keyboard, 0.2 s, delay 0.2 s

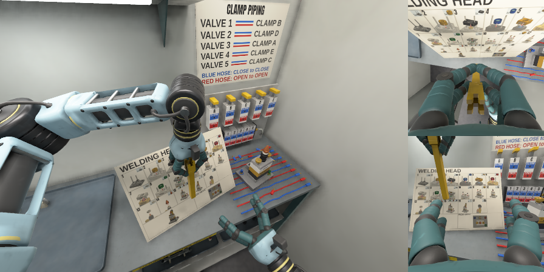R 113 462 205, -51 -7 86, 86 0 51, 112, tips 19 -66 131, 19 66 131, -19 66 131, -19 -66 131. L -48 326 271, -8 99 12, 86 0 51, 0, tips 19 6 130, 19 -5 130, -19 -13 131, -19 13 131. Base. Camera 1473, 0 62 78, 100 0 0

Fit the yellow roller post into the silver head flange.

B 4 -8 0.0
